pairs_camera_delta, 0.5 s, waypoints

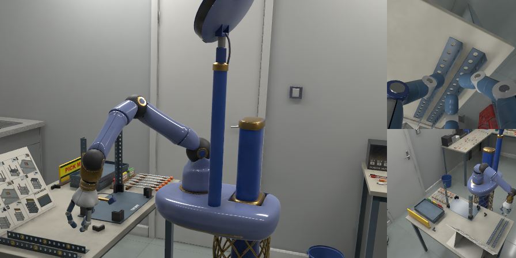R -399 339 1445, -25 93 26, -39 15 -91, 22, tips 0 -19 147, 17 9 146, -16 10 146. Base. Camera 738, 3 -98 -20

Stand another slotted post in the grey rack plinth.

position x=-6 y=+83 z=+11 rotation rx=+1.9 ry=-4.9 rz=+0.4 grip=+1 thumb thumb_x=+0 thumb_y=+0 thumb_z=+0 index index_x=+0 index_y=+0 index_z=+0 middle middle_x=+0 middle_y=+0 middle_z=+0
